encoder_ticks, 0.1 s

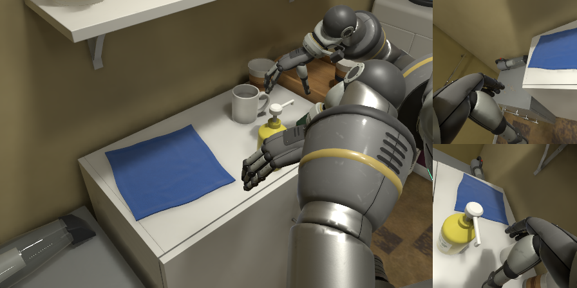R joints 4 67 55 142 78 -95 33, 462 -357 176, 0 0 -100, 100 0 0, 81, tips 13 -10 103, 18 89 104, 3 89 105, -11 90 102, -24 88 86. L joints 125 31 -62 134 80 -115 95, 502 50 265, 0 0 -100, -100 0 0, 81, tips 13 10 103, 18 -89 104, 3 -90 105, -11 -90 102, -24 -88 86. Torso joints 155. Camera 557 488 696, 8 -76 -64, -100 -10 -1
2094,2813,2669,3669,2931,971,2421,81,13,-10,103,18,89,104,3,89,105,-11,90,102,-24,88,86,3475,2403,1345,3572,2962,737,3125,81,13,10,103,18,-89,104,3,-90,105,-11,-90,102,-24,-88,86,155

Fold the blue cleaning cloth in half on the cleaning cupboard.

2095,2818,2657,3649,2925,994,2399,79,13,-6,104,18,84,105,3,84,105,-11,85,102,-24,85,88,3501,2400,1307,3560,2960,761,3139,79,13,6,104,18,-84,105,3,-85,105,-11,-85,102,-24,-85,88,154
